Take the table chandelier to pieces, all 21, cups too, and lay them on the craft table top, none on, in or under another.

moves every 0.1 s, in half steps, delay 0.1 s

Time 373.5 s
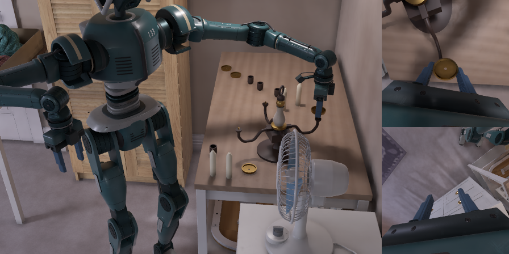C533 R404718539506600493557502582060e330668568 L613744647499600500531500595054e558682698

L502502582
L503504588
L503506586
L502510582
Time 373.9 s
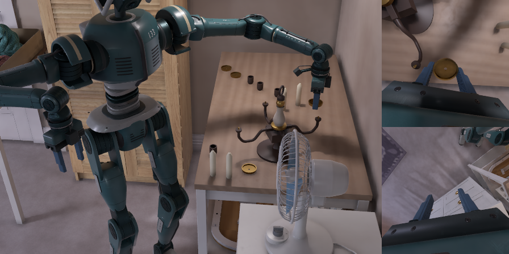C533 R404718539506600493557502582060e330668568 L614745667500600500531500595054e554679713

L504518574
L504536559
L501554541
L498570523502500499500
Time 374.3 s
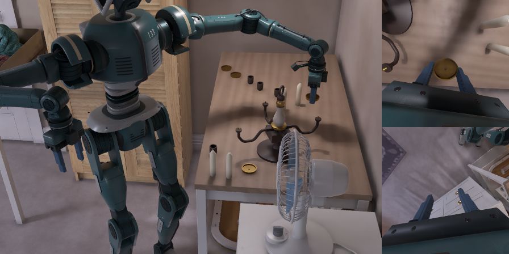C533 R404718539506600493557502582060e330668568 L615750681499600500531500595054e552678718

L499580513
L500576506
L499568504
L499554502
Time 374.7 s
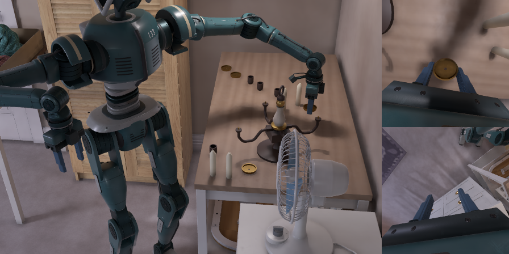C533 R404718539506600493557502582060e330668568 L614766684499600501531499595054e553684715

L501544502
L501532502
L499522498
L500510500
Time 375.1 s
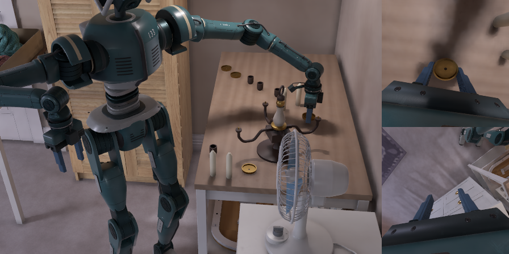C533 R404718539506600493557502582060e330668568 L614775684499600501531499595054e553688712

hold
hold
hold
L500504500
L498508501
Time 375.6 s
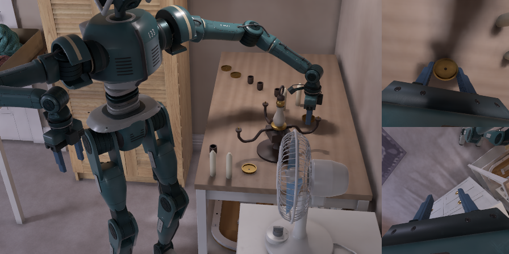C533 R404718539506600493557502582060e330668568 L614776684500600501531499595054e553688712

L498514499
L498514501
L500512500
L500508500
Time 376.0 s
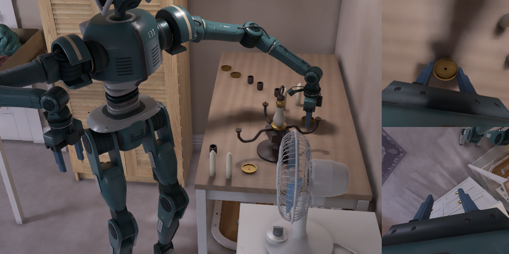C533 R404718539506600493557502582060e330668567 L614779684500600501531499595054e553690711

hold
hold
L500500500
hold
L500500500500500500518
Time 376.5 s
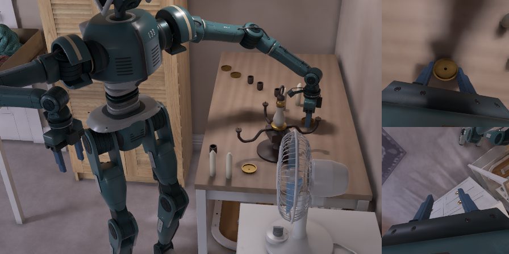C533 R404718539506600493557502582060e330668567 L614780684500600501531499595054e553690710

hold
hold
hold
hold
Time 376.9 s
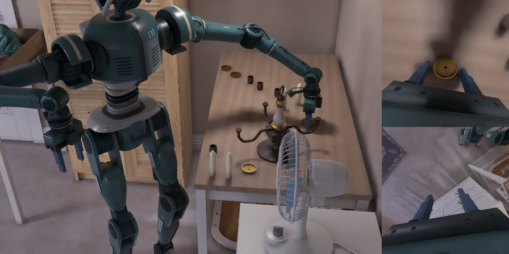C533 R404718539506600493557502582060e330668567 L614780684500600501531499595072e553690710

hold
L500492500
L500482500
L501470502
L501464502
L500456500
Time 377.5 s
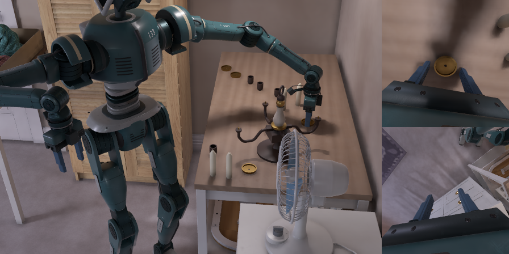C533 R404718539506600493557502582060e330668567 L614775684500600501531499595072e553687713

L500450500
L500440500
L500432500
L500420500
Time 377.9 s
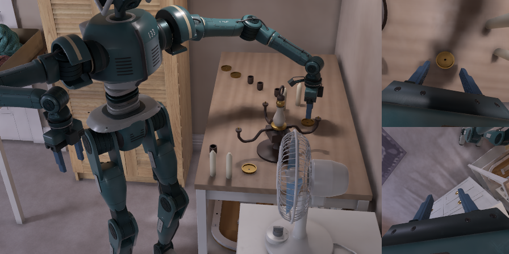C533 R404718539506600493557502582060e330668567 L614765684500600501531499595072e552683717

L502412499
L501408498
L499410496500504500497
L494422491500512500500
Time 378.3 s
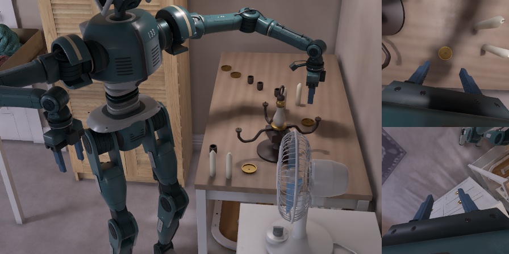C533 R404718539506600493557502582060e330668567 L614747684500600501531499595072e551677721

L488434485501520502497
L484450479501528502497
L482460472498534501497
L479464470500536500497
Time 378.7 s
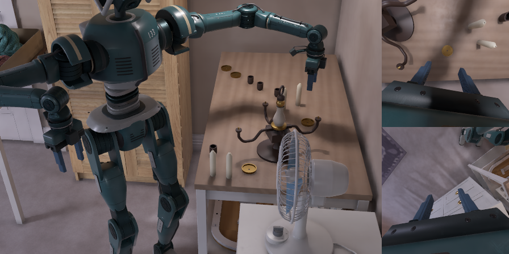C533 R404718539506600493557502582060e330668567 L611732680500600501547499588065e550673723

L478462471500536500497
L478462473500536500497
L481462474500536500497e501490498
L480462472500536500497
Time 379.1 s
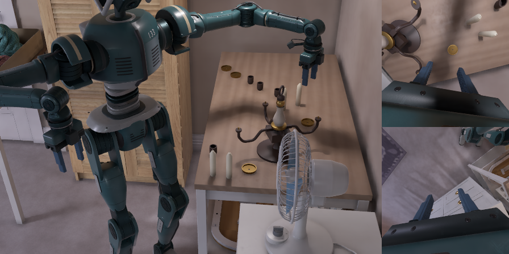C533 R404718539506600493557502582060e330668567 L607723674501600501568499573059e550672723

L480464472501536502497
L480464472501536502500
L482462472500534500500
L480462472500534500500
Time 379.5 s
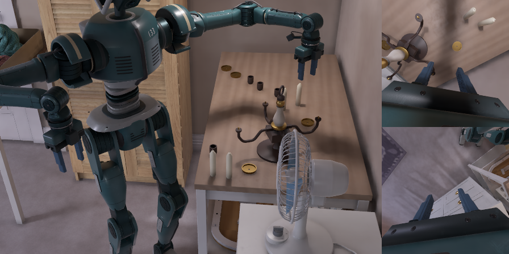C533 R404718539506600493557502582060e330667568 L603716669500600501584499555056e550672722

L481462474500536500500
L480464472500536500500
L479466470500536500500
L475476468501536502500
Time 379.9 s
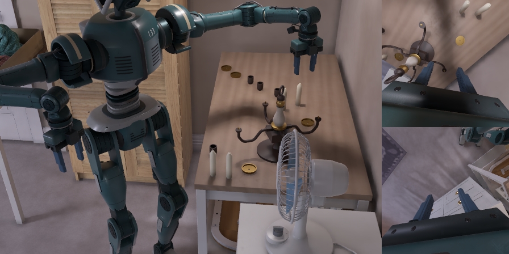C533 R404718539506600493557502582060e330667568 L598708664501600501595499531056e552672719

L472486464501536502500e509496487
L469492461500534500500
L466492460500534500500
L462494461500536500500
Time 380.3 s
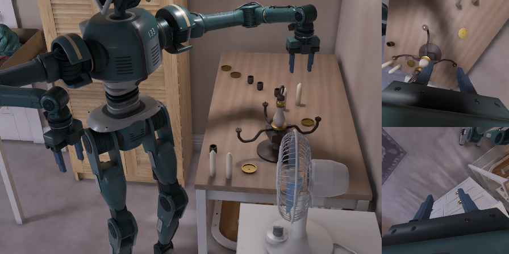C533 R404718539506600493557502582060e330667568 L593704656501600501600499505056e553671716

L465496464498534501500
L466498468498532501500
L469498469500530500500
L471498471500528500500
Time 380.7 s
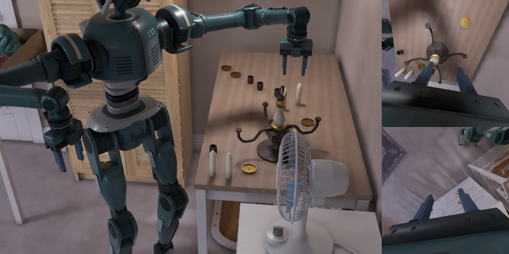C533 R404718539506600493557502582060e330667568 L584703648501600500597499477056e555672712

L476498471501526502500
L476498473501524502500
L477496477500522500500
L480496479500518500500
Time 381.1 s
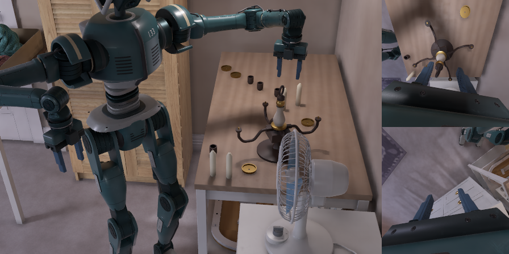C533 R404718539506600493557502582060e330667568 L579703642501600500591500459056e556673709

L482496480500516500500
L485498481500516500500
L488500485500514500500
L491500488500510500500
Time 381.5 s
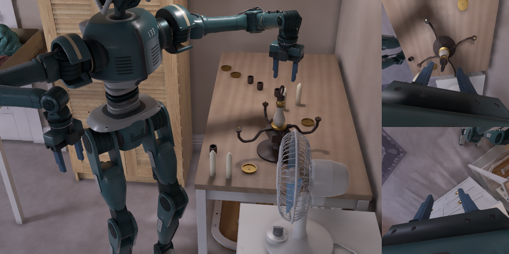C533 R404718539506600493557502582060e330667568 L575702639501600500586499449056e557673706

L491500490500508500500
L494500493500508500500
L495500495
hold
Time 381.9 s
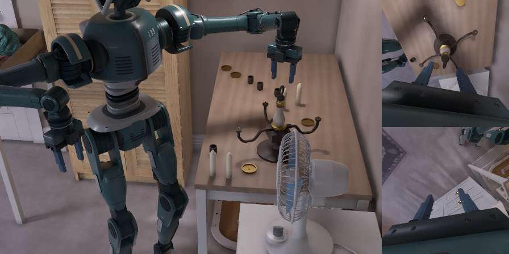C533 R404718539506600493557502582060e330667568 L574702636501600500582499443056e557674704

hold
hold
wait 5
L500518500500500500497
L500536500500498500500
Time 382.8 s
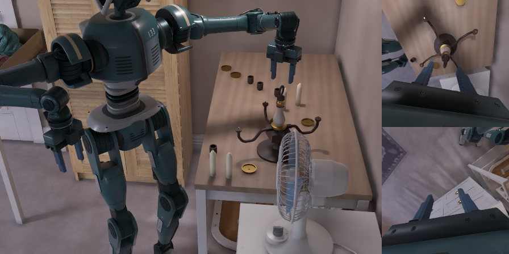C533 R404718539506600493557502582060e330667568 L573703636501600500582499443054e557674705

L500550500500496500497
L500552500500494500497
L499546498500496500497
L501532498500498500497
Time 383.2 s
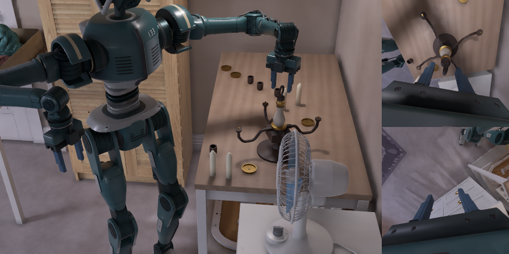C533 R404718539506600493557502582060e330667568 L573714636501600501584499445048e556676707

L502516499500498500497
L500506500500498500497
L500500500500500500497
L500500500500500500497
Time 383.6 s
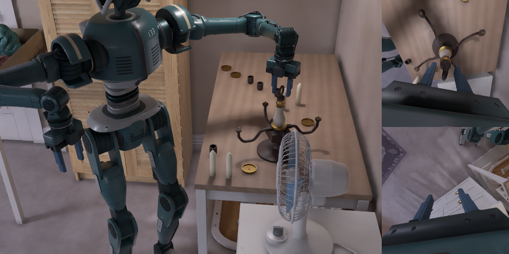C533 R404718539506600493557502582060e330667568 L573716636501600501584500446042e556677707

L500500500498500501497
L500500500498500501497
L500498500500500500495
hold
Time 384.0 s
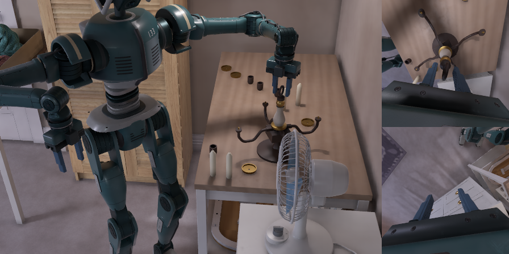C533 R404718539506600493557502582060e330667568 L573716636501600500584499446034e556677707

L500500500500500500495
hold
L500500500500500500495
L500500500
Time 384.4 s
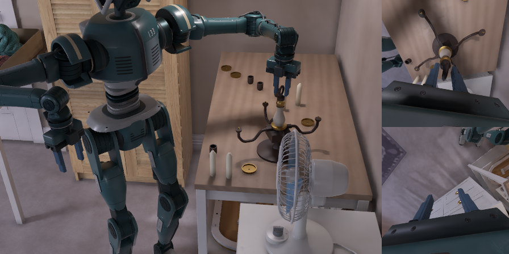C533 R404718539506600493557502582060e330667568 L573716636501600500584499446025e556677707

L500500500500500500495
hold
L500500500500500500495
hold
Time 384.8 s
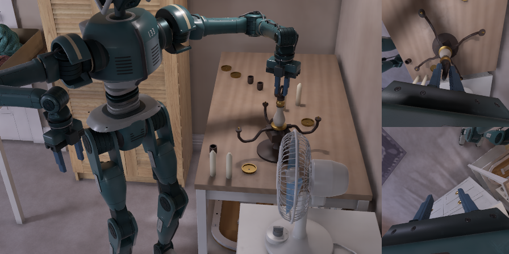C533 R404718539506600493557502582060e330667568 L573716636501600500584499446014e556677707

L500500500500500500496
hold
L500500500500500500497
hold
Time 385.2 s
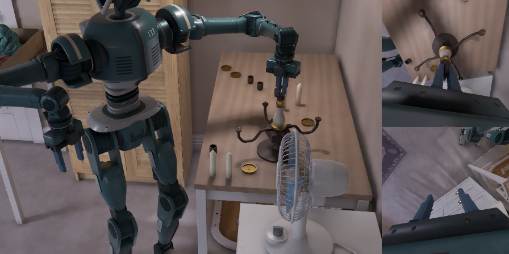C533 R404718539506600493557502582060e330667568 L573716636501600500584499446008e556677707

hold
hold
L500500500500500500497
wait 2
L500500500500484500500e501492502
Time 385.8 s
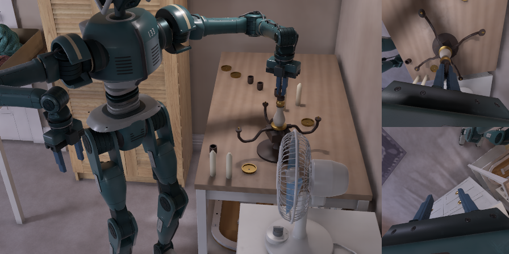C533 R404718539506600493557502582060e330667568 L573716636501600500584499446007e556677707

L500500500500466500500
L500500500500446500500
L500500500500432500500
L500500500500424500500
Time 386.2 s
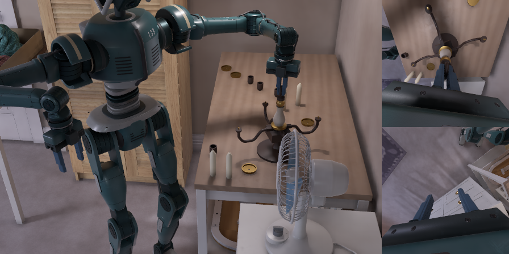C533 R404718539506600493557502582060e330668568 L573716636501600500596499473007e556676707

L500502500500420500500
L500502500500420500500
L500502500500420500500
L500502500500422500500
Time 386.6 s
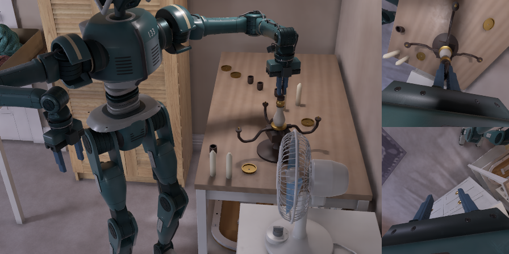C533 R404718539506600493557502582060e330668568 L573716635500600501595499530007e556676707

L500502500500420500500
L500502500500420500500
L500502500500420500500
L500502500500420500500e501494502
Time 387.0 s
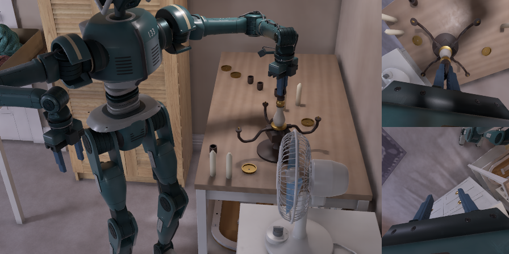C533 R404718539506600493557502582060e330668568 L574716635500600501563499578007e556677707

L500502500500422500500
L500502500500420500500
L500504500500420500500
L500504500500422500500
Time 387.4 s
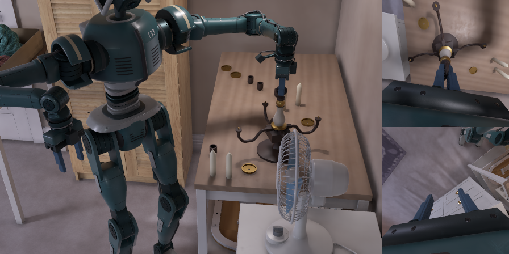C533 R404718539506600493557502582060e330668568 L574716635500600501516499599007e556676707

L500504500500420500500
L498504501500420500500
L498504501500420500500
L498504501500424500500
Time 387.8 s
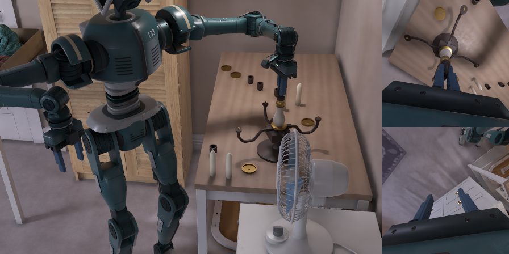C533 R404718539506600493557502582060e330668568 L575716635499600500459499591007e556677707

L498504499500430500500
L499504498500446500500
L499504498500464500500
L499504498500482500500
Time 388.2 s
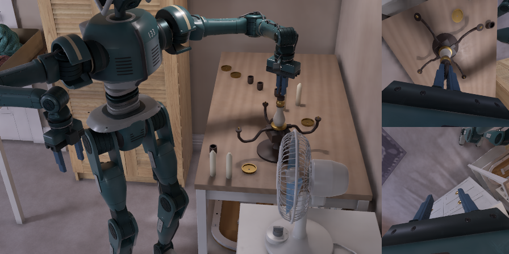C533 R404718539506600493557502582060e330668568 L575716635499600500419499558007e556677707

hold
L499504498500500500500
hold
L499504498500500500540
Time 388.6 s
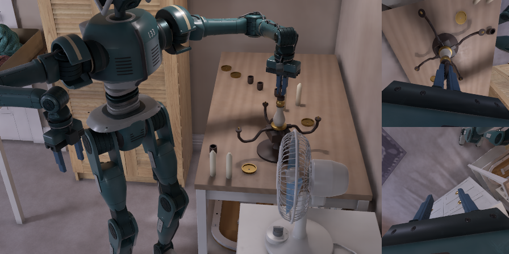C533 R404718539506600493557502582060e330668568 L575716635499600500416499554007e556677707

L499504498500502500540
L500500500500502500540
L500498500500500500537
hold
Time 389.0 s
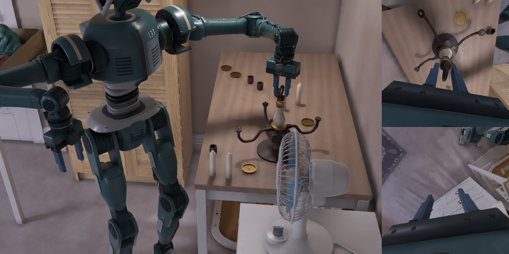C533 R404718539506600493557502582060e330668568 L575716635499600500416499554034e556678707

L500500500
hold
L500500500500504500500
L500500500500518500500
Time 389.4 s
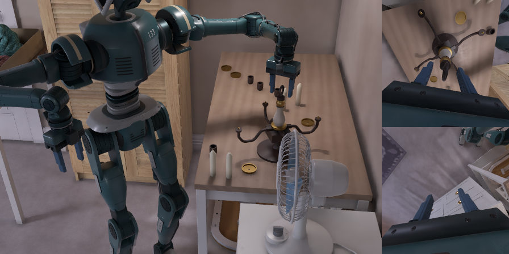C533 R404718539506600493557502582060e330668568 L575716635499600500416499555058e556677707

L500500500500538500500e499492504
L500500500500564500500
L500500500500584500500
L500500500500598500500
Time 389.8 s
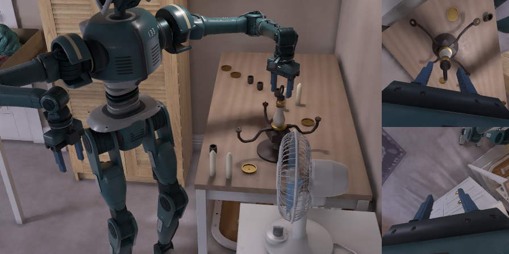C533 R404718539506600493557502582060e330667568 L575716635499600500446499584058e556677707

L500500500500602500500
L500500500500602500500
L500500500500602500500
L502500499500602500500
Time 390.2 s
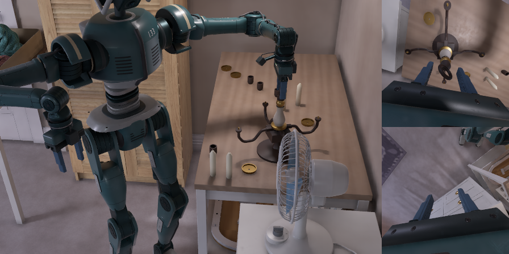C533 R404718539506600493557502582060e330667568 L574716635500600501519499598058e556677707

L500500500500602500500
L500500500500604500500
L500500500500602500500e501492502
L501500502500602500500
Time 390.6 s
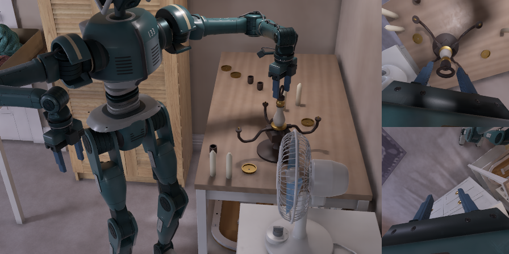C533 R404718539506600493557502582060e330667568 L573716635500600501575499566058e556677707

L500500500500602500500
L500500500500602500500
L500500500502602499500
L500500500502604499500
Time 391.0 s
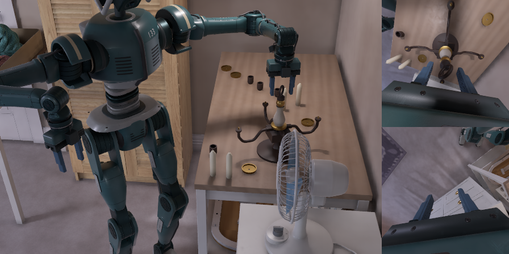C533 R404718539506600493557502582060e330668568 L573716636501600501599499488058e556676707

L499500498500604500500
L499500498500602500500
L500500500500602500500
L500500500500604500500
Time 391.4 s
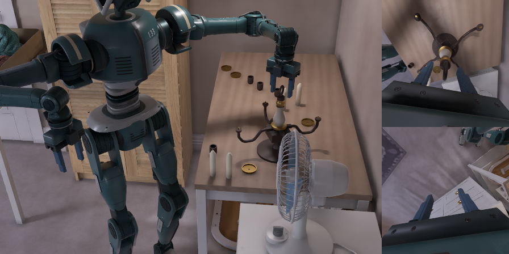C533 R404718539506600493557502582060e330668568 L574716636501600500564500423058e556677707

L500500500500602500500e501492502
L500500500500602500500
L500500500500600500500
L500500500500594500500
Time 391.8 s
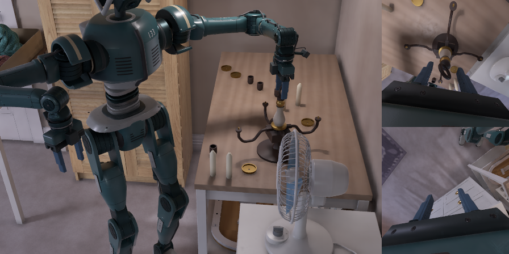C533 R404718539506600493557502582060e330668568 L574716636501600500503500400058e556676707

L500500500500584500500
L500500500500562500500
L500500500500542500500
L500500500500520500500
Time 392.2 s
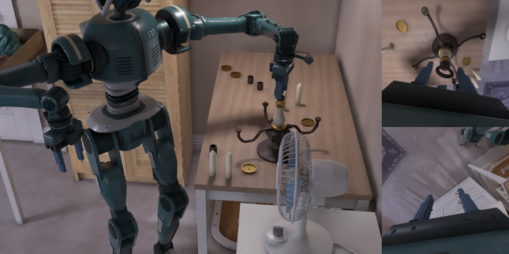C533 R404718539506600493557502582060e330668568 L575716636500600499448500414058e556676707

L500500500500506500500
hold
hold
L500500500500500500495
hold
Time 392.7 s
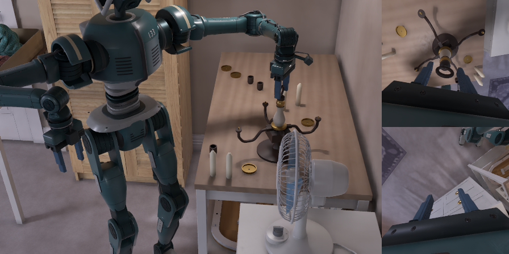C533 R404718539506600493557502582060e330668568 L575716636500600499446500416058e556676707

L500500500500500500495
hold
L500500500500500500495
hold
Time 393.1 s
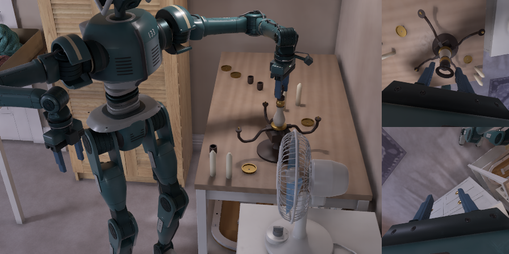C533 R404718539506600493557502582060e330668568 L575716636500600499446500416045e557676707

L500500500500500500495
hold
L498500501500500500495
hold
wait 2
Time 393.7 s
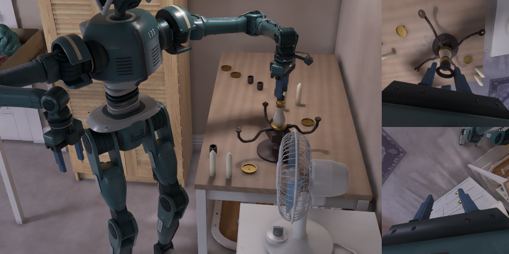C533 R404718539506600493557502582060e330668568 L575716636500600499446500416041e556676707

L499500498500482500500
L498500499500460500500
L498500499500436500500
L498500501500416500500
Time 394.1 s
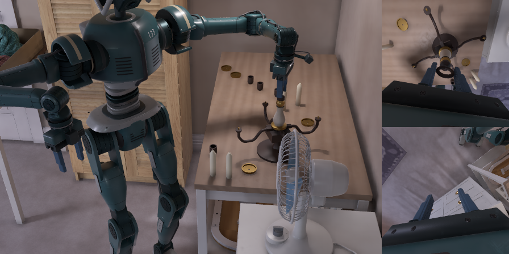C533 R404718539506600493557503582060e330668568 L575716637501600499470500405041e556676707

L498500501500402500500
L500500500500398500500e501494502
L500500500498398501500
L499500498498396501500
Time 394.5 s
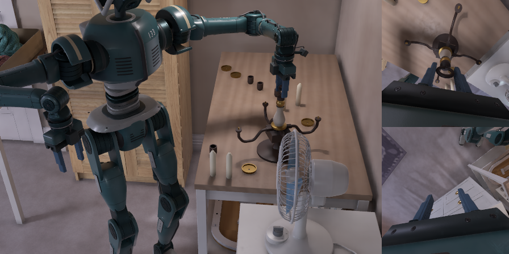C533 R404718539506600493557502582060e330669568 L574716637501600500541500409041e556676707

L499502498500396500500
L499502498500396500500
L499502498500398500500
L499502498500398500500
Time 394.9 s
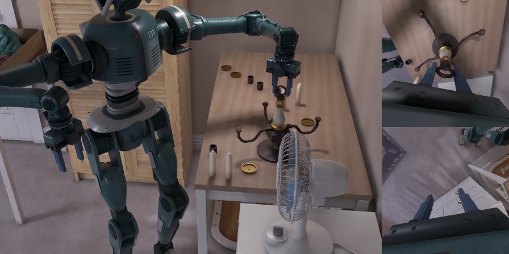C533 R404718539506600493557502582060e330668567 L573716636501600500589500454041e556676707

L499502498500398500500
L499500498500396500500
L499500498500398500500e500496500
L501500498500398500500e500494500
